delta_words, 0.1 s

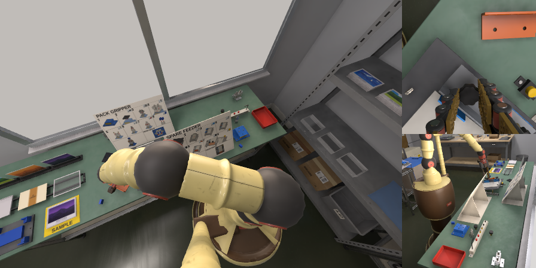R -382 838 184, -8 98 19, -92 -15 36, 26. Base. Camera 948, 1 88 48, 100 -1 0

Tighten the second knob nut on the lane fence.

R right 1 up 2 tipnear 2 cw 25 tipleft 5 close 9 B500500500
